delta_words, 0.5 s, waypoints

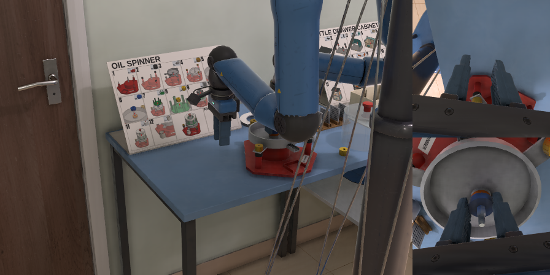R 204 647 1485, -8 99 14, -87 0 -49, 33. L 39 617 1343, 0 100 0, -32 0 95, 32. Base. Camera 749, 0 42 91, 100 1 0

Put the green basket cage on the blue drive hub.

R up 4 tipaway 0 open 7 L right 0 B500500500
